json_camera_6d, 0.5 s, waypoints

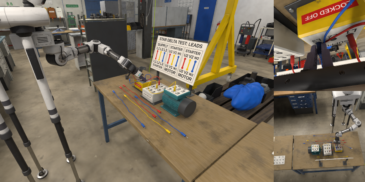R 62 -99 1263, 63 49 61, -44 -41 79, 11. Base. Camera 610, -1 -88 -47
{"arm": {"position": [0.062, -0.099, 1.263], "rotation": [-0.639, 0.768, 0.043, -0.444, -0.414, 0.795], "gripper": 0.011}, "base": [0.000, 0.000, 0.000]}

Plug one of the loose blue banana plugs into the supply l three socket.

{"arm": {"position": [0.063, -0.099, 1.262], "rotation": [-0.653, 0.757, 0.027, -0.444, -0.412, 0.796], "gripper": 0.000}, "base": [0.000, 0.000, 0.000]}
